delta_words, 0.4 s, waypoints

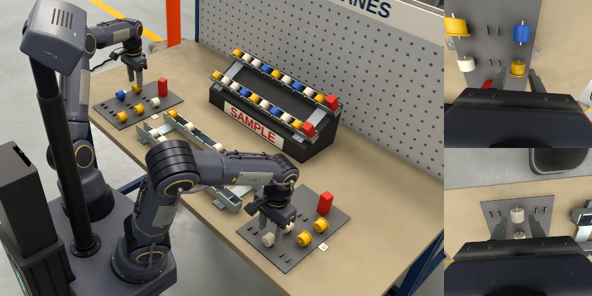R 174 963 793, 0 100 0, -68 0 74, 46. L -299 963 1527, 0 100 0, -68 0 74, 46. Base. Camera 1025, 3 65 76, 100 -4 0

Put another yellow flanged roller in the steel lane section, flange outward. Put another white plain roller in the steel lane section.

R down 26 near 2 cw 1 L right 1 down 26 cw 1 B500500500
